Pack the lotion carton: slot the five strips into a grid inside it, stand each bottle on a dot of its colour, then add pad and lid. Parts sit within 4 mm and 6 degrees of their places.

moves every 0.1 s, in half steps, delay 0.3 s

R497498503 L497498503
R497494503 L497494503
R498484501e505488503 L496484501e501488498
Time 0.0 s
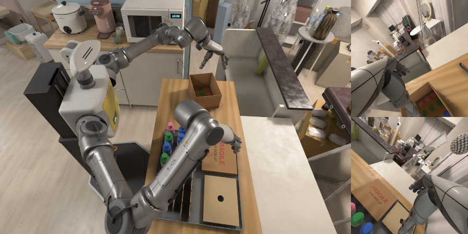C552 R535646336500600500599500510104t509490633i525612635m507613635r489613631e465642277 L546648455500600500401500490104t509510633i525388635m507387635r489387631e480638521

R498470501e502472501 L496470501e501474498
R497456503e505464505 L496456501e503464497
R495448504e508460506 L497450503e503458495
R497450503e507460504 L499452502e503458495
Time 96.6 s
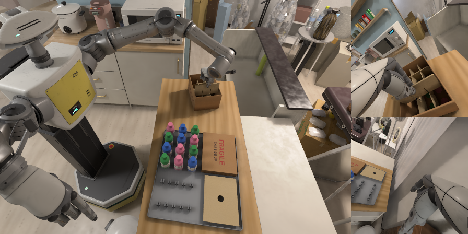C552 R439614278500600500588500452072t509490633i517608636m506547581r489543572e341594259 L543681458498600504526504404000t517460635i518445635m507453573r489455565e485601478

L497534503
L499534502
L498536501
L496536501
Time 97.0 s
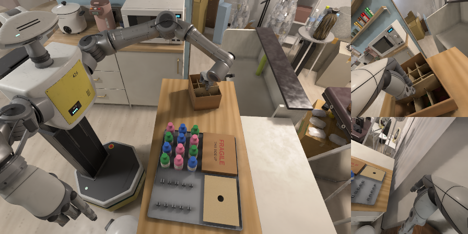C552 R439614278500600500588500452072t509490633i517608636m506547581r489543572e341594259 L543687458498600504526505404000t517460635i518445635m507453573r489455565e486604477

L496536501
L499538502
L499528502
L499516502t501494498i500500499r500500499
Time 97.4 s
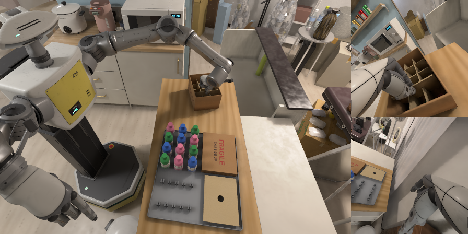C552 R439614278500600500588500452072t509490633i517608636m506547581r489543572e341594259 L543695458498600504526505404000t517460635i518445635m507453573r489455565e487609476

L498506501t501498499r500500499
Lt500501500i500499500r500500501
Lr500500501
Li500498501
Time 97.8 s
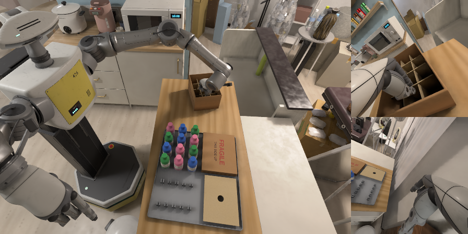C552 R439614278500600500588500452072t509490633i517608636m506547581r489543572e341594259 L543700458498600504526505404000t517460635i518445635m507453573r489455565e488613475

L499500502t500501500i499497501
Lt500502500i499495502
Lt499506499i498490501m500500502r500500502
Lt499506499i499489500m500500505r500501503
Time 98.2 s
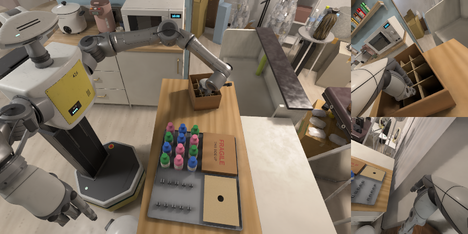C552 R439614278500600500588500452072t509490633i517608636m506547581r489543572e341594259 L543700458498600504526504404000t516462635i518445635m507453573r489455566e488613475

Lt500503500i499491500m500500506r500501504
Lt500499500i500496499r500501503
Li500499499m500500502r500500503
Lt501497499m500500501
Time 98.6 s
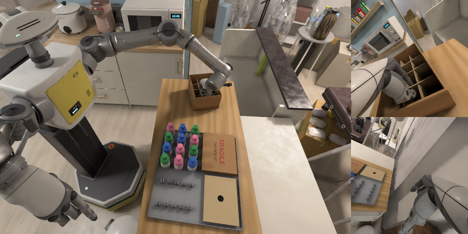C552 R439614278500600500588500452072t509490633i517608636m506547581r489543572e341594259 L543701458498600504526504404006t516468634i517437637m507453576r489456568e488613475

Lm500500501
Lt500498500
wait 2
L496484501
L496466501
L499438502
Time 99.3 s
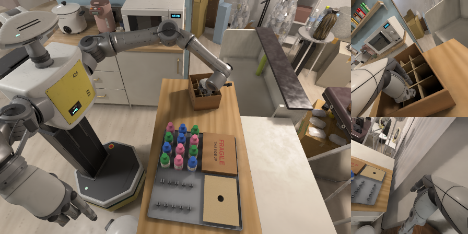C552 R439614278500600500588500452072t509490633i517608636m506547581r489543572e341594259 L543701458498600504526504404004t516464634i517435635m507453580r489456571e488613475

L498418501500502500500t500502500i500498500
L490420480498508501500t499505500i499495500
L484438459498516501500t499508500i499491500
L480468437500526500500t498510500i499489500
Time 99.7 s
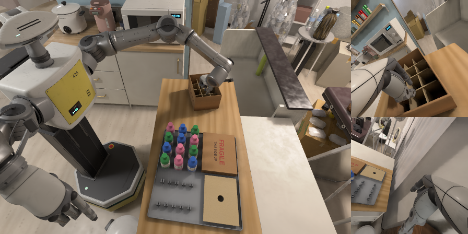C552 R439614278500600500588500452072t509490633i517608636m506547581r489543572e341594259 L543693458499600504526504404004t516464634i517435635m507453580r489456571e487609477

L476494422500534500500t499509500i500491500e502482462
L473506414498536501500e504486455
L473506412498536501500i500498500
L471508413498538501500
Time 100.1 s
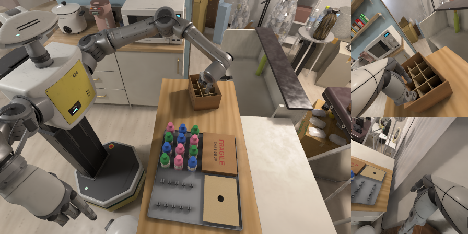C552 R439614279500600500588500452072t509490633i517608636m506547581r489543572e341594259 L540680447499600503511503401017t515473634i516425635m507453580r489456571e485600476

L471508413496538501500
L472506410496538501500
L473506412498538501500
L471506413498536499500
